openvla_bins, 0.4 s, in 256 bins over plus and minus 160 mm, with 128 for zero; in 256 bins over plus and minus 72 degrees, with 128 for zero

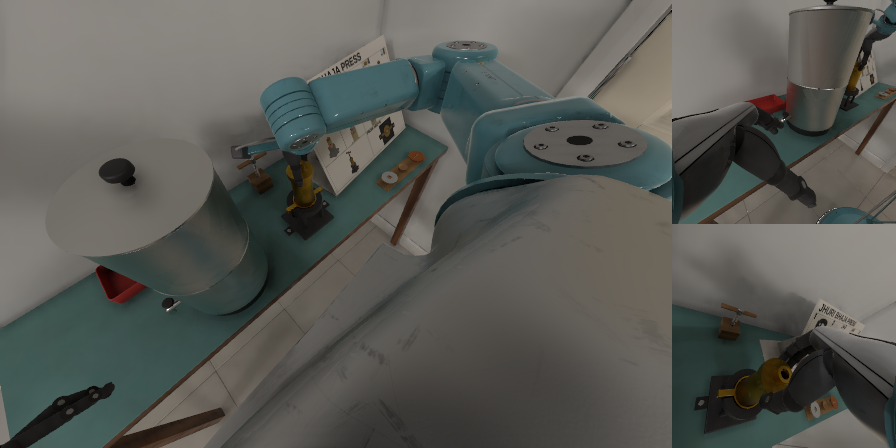R -80 -123 524, 0 53 85, -10 -85 52, 55, tips 17 9 125, 21 79 126, 4 79 125. L -307 285 314, 58 12 81, 50 73 -46, 96, tips 15 12 123, 21 -106 124, 4 -106 125. Base. Camera 569, 0 -53 -85

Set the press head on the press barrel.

128 128 128 128 128 128 179 128 122 128 128 136 128 128 136 128 128 128 128 128 128 128 255 128 128 128 128 128 128 128 128 128 128 128 128
